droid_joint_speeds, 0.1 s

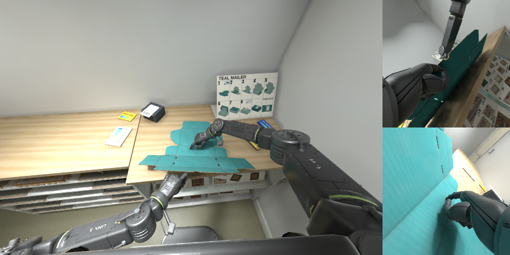R joints 65 25 -97 59 120 -44 -73, 547 -75 868, -1 3 -100, 7 100 3, 0, tips 27 65 79, 24 93 102, 5 33 54, -8 32 49, -18 32 46. L joints 7 47 -71 138 -38 -51 65, 318 28 964, 44 -28 -86, -72 47 -52, 0, tips 28 -66 80, 24 -91 102, 5 -34 54, -8 -31 49, -18 -32 45. Torso joints 841. Base. Head -3 48. Camera 130 -4 1510, 67 -3 -74, -5 -100 0

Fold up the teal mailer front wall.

[0.00, 0.00, 0.00, 0.00, 0.00, 0.00, 0.00, 1.00, 0.000, 0.000, 0.000, 0.000, 0.000, 0.000, 0.000, 0.000, 0.000, 0.000, 0.000, 0.000, 0.000, 0.000, 0.000, 0.00, 0.00, 0.01, 0.02, 0.02, -0.02, -0.03, 1.00, 0.000, 0.000, 0.000, 0.000, 0.000, 0.000, 0.000, 0.000, 0.000, 0.000, 0.000, 0.000, 0.000, 0.000, 0.000, 0.000, 0.000, 0.000, 0.00, 0.00, 0.00]
